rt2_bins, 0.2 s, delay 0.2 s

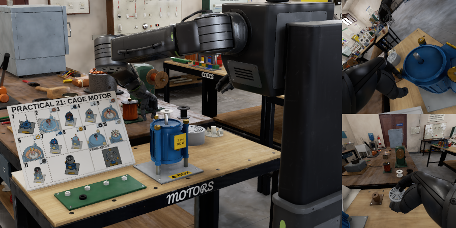R 526 -223 1022, 23 67 -71, 95 -32 0, 35, tips 13 15 104, 20 63 105, 5 63 105, -8 34 56, -18 33 50. L 556 100 955, 0 1 -100, -20 98 1, 15, tips 12 -16 104, 14 -52 103, 6 -36 62, -8 -34 55, -18 -33 50. Base. Camera -795 943 1412, 79 -55 -27, -57 -82 -1

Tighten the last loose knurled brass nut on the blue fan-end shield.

0 128 129 128 128 128 128 145 128 128 128 128 128 128 128 128 128 128 128 128 128 128 128 132 125 128 128 128 128 182 128 128 128 128 125 128 128 128 128 128 128 128 128 128 128 128 128 128
